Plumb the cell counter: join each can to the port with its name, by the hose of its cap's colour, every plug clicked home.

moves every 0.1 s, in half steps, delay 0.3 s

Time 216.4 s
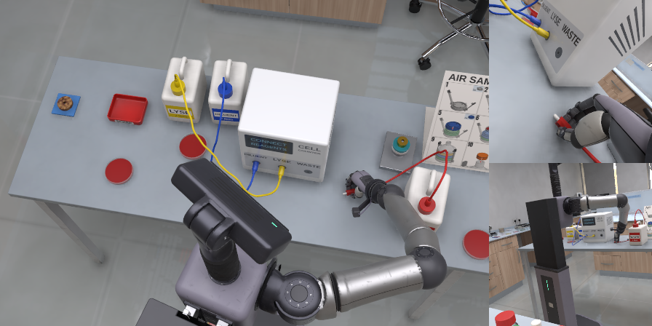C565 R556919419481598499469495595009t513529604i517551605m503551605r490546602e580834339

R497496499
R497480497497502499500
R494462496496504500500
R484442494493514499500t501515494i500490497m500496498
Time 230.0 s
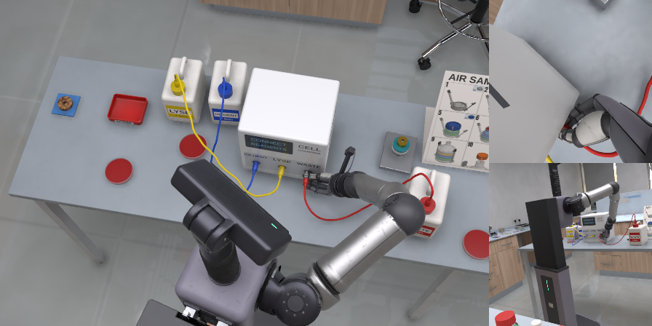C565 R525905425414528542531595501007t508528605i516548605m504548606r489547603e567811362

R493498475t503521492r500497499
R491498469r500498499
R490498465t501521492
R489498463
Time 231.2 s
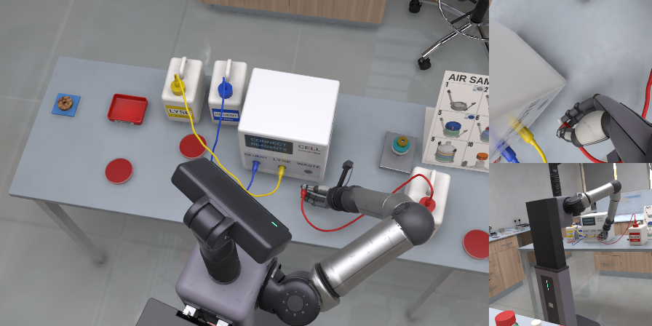C565 R523905415414528543531595501008t512528605i518548606m503549606r489545603e570810356

R498496486508480479500t499521492
R498494481512476473500
R497494477515472470500
R495494478517470469500
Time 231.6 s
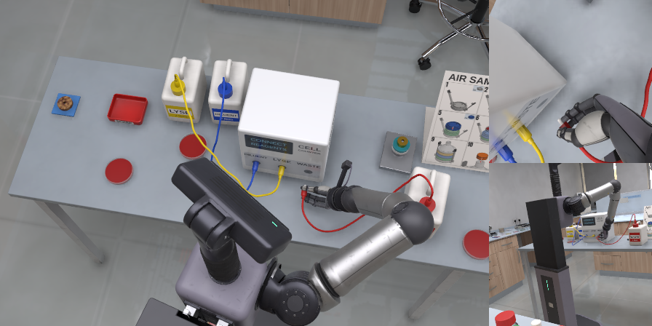C565 R523905414413531540535594503008t512528605i518548606m503549606r489546603e570809356

R493496479516468467500
R492496482516468467500
R490498482516468467500
R490500482516468467500
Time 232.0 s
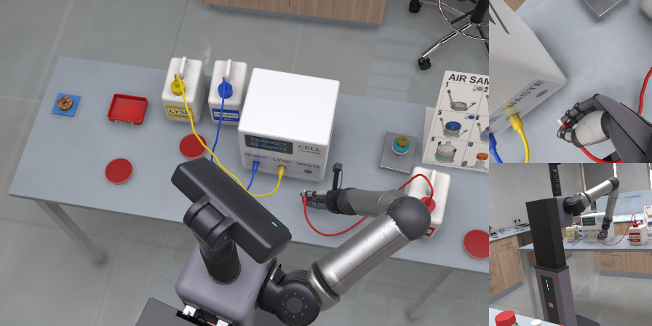C565 R523905411414543529549585518008t511528605i518548606m503549606r489546603e568804357

R488500483516468467500
R488502483516470467500
R487502486516470467500t499520492i498488495r501496498e457476531
R486504487516470467500e452478536
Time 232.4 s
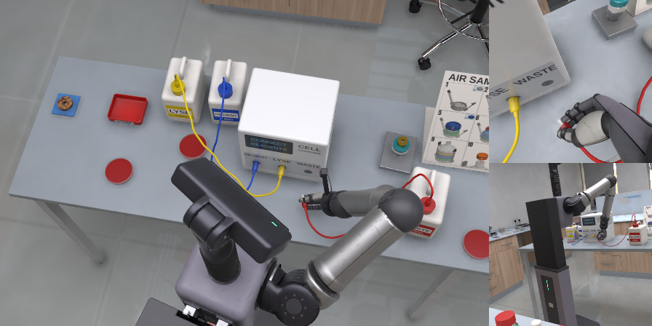C565 R522905407420557518559572536008t511528605i518548606m503549606r489546603e563799360

R484506487516468467500e447482538
R480506489516468467500t499521492i500489496e443486540
R481506491516468467500e439490541
R482506493519470468500e436492543
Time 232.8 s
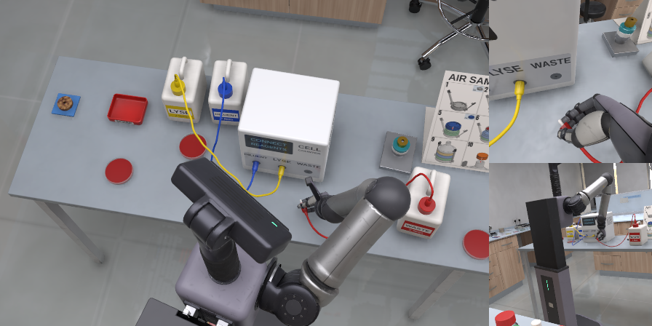C565 R520906405430570510563556554008t510528605i517547605m503549606r489546603e557795364

R480510493519470468500e433498546
R478512494516468467500e428504546
R478512494516468467500e428508544
R478512494516468467500
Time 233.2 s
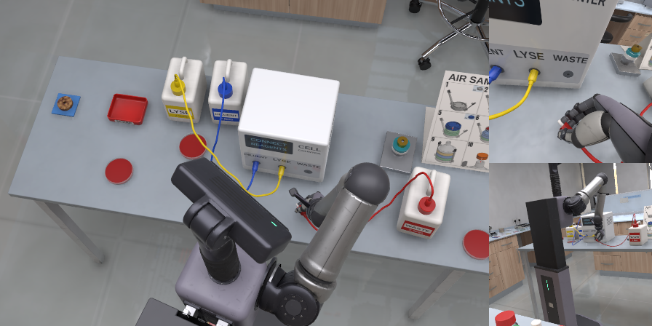C565 R518907403443582506561537570008t510528605i518547605m503549606r489547603e547793371

R476514495516470467500
R474516496516470467500
R471520497517470469500e434534535
R470524500516472471500e456540530
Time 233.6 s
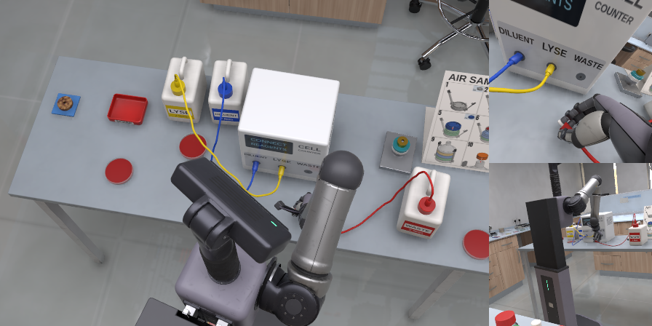C565 R515910402458591505551518584008t509528605i518547605m503549606r489547603e535794379

R473524503513476475500e482542523
R478522505510480478500e494538518
R486520504507488486500e506534513
R491520499505492491500e513530510
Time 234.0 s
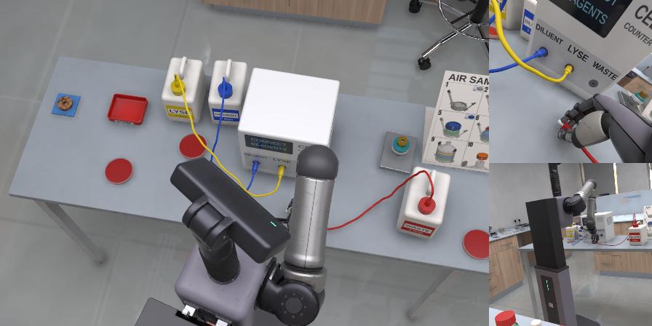C565 R511914402474596509538502592008t509528605i518547605m503549606r489547603e523799385

R495514498e511524506
hold
hold
hold
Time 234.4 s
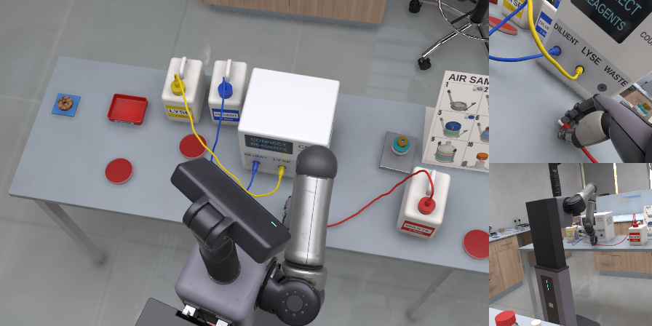C565 R509917403482598511531495595008t509528605i518547605m503549606r489547603e523805387

R498500501500494500500e508502499
R497500499499488498500e518500497
R496498500498480496500e532496493
R495498498498474496500
R495496498498472496500
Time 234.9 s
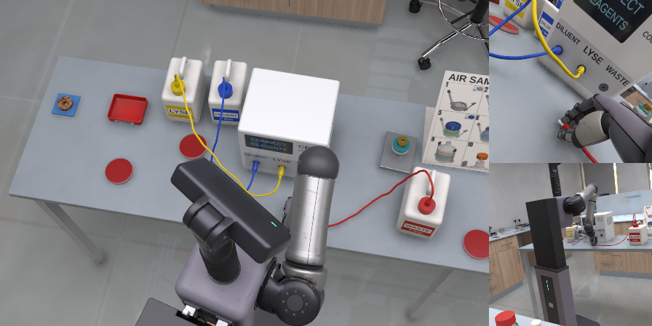C565 R509918403482598511530495595008t509528605i518547605m503549606r489547603e524806388

R495498498498474496500
R497498497499480498500
R497498499499486498500t500516495i499493497m501494498r501497499
Rt500506498i499498499m500498499r500499500
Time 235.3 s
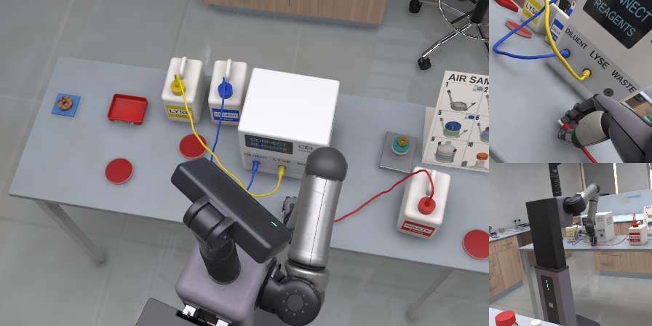C565 R508918402482598508516495599008t509528605i518547605m503549606r489547603e528806387

R498498501t500499500i500501500m500501500r500501500
Rt500498500i500502500m500502500r500502500
Rt500497500i501503500m500503500r500504500
Rt500496500i500504500m500504500r500504500
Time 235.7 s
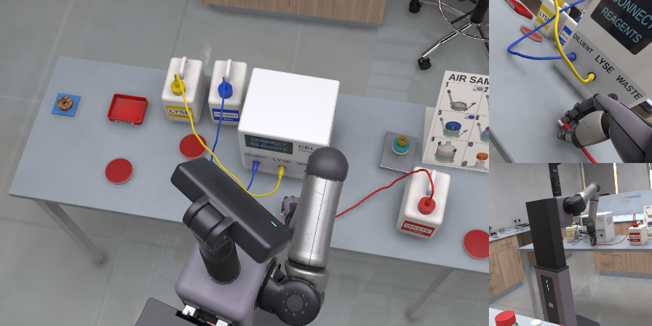C565 R508918402483598506507495600008t509527605i518547605m503550606r489547603e528805386

Rt502496499i500508500m500505499r500507499
Rt503498499i500506500r500506499
Rt503500499i500504500
Rt502501500
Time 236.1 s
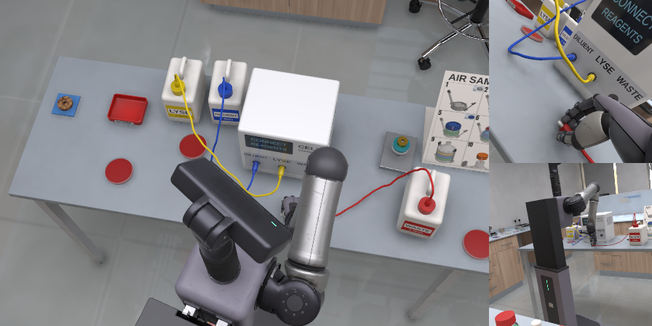C565 R508918402483598506507495600015t509524605i518550605m503553606r489551603e528805386

hold
Rm500499500
R499500498
R504500498
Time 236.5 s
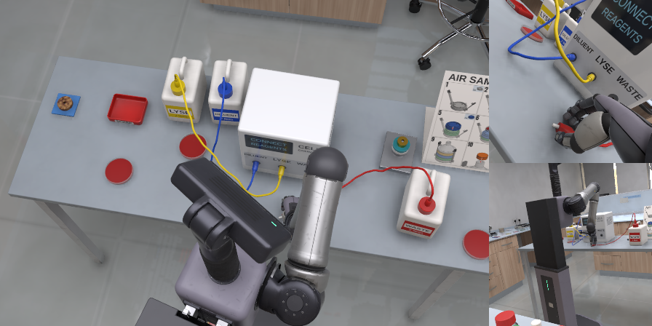C565 R508918402483598506507495600021t512522604i518556605m503556605r489556602e528805386

R508500499
R513500499
R510500498
R506500499
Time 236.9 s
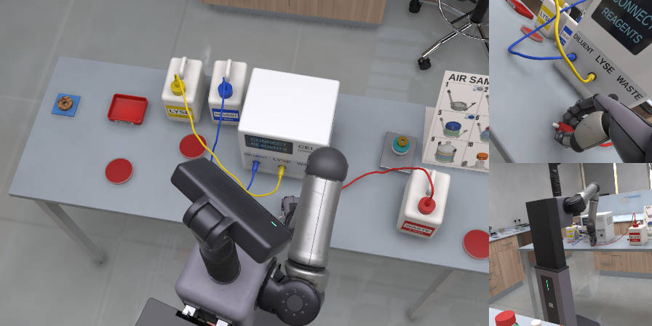C565 R508918402483598506507495600020t512522605i518556605m503556605r489557602e528805386

R502500499
hold
hold
hold
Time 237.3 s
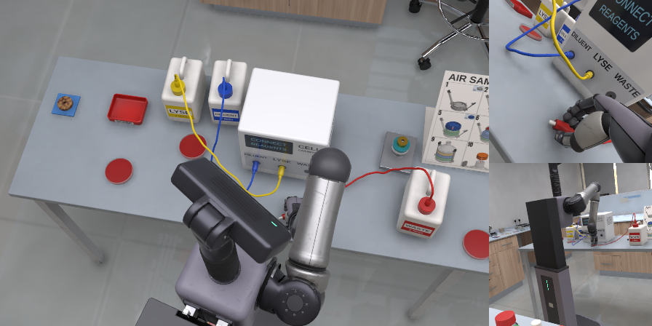C565 R510918402483598506507495600020t512523605i518556605m503556605r489557602e530805386

R497498499500494500500
R497498499500488500500
R497500499502478499500
R497500499502472499500
R496502500500466500500
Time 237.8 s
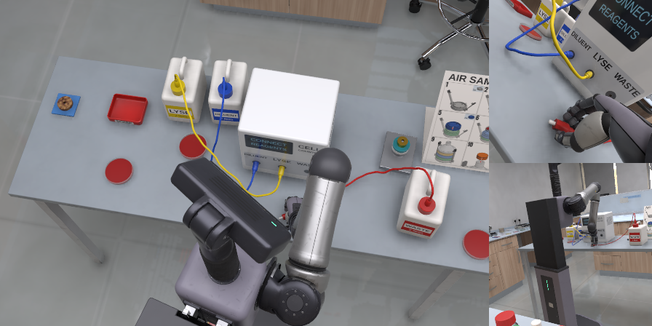C565 R510918402483598506506495600020t512523605i518556605m503555605r489557602e530805386

R496500500500466500500
R496500500500470500500
R497500499500476500500
R497504499500484500500
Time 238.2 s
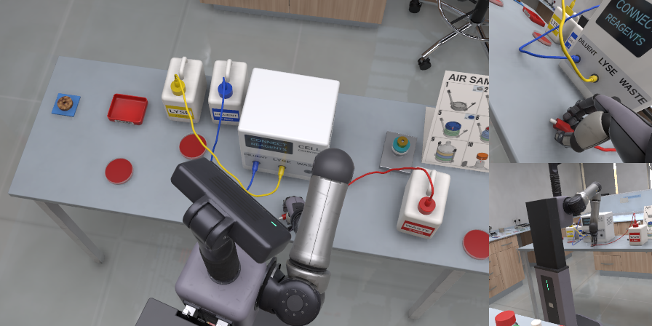C565 R509918402482598504491495599020t512523605i518556605m503555605r489557602e532805385

R497506499500490500500
hold
hold
hold
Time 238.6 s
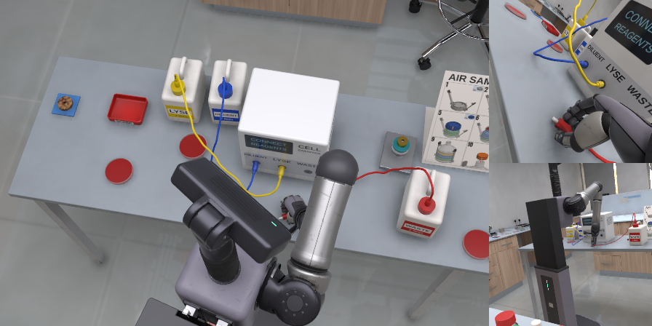C565 R509918402482598501476495597020t512523605i518556605m503555605r489557602e534805385

hold
Rt500505500i499495500m500495500r500495500
hold
Rr500495500
Rt500505500i500495500m500495500r500495500
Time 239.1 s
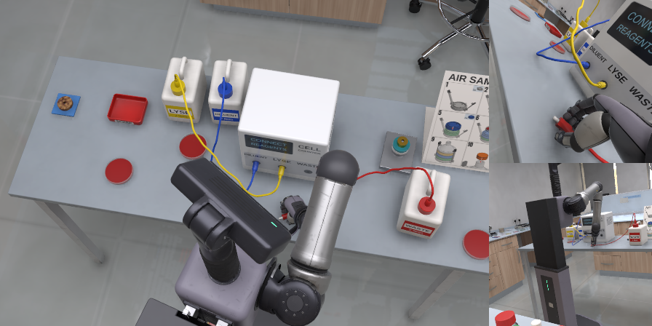C565 R509919402482598501474495596020t512523604i518556605m503555605r489556602e534805385

Rt500501500i500495500m500501500r500495500
Rt500502500i500498500m500499500r500494500
Rt501510497i500496498m500498499
Rt502519493i500492496m500495498
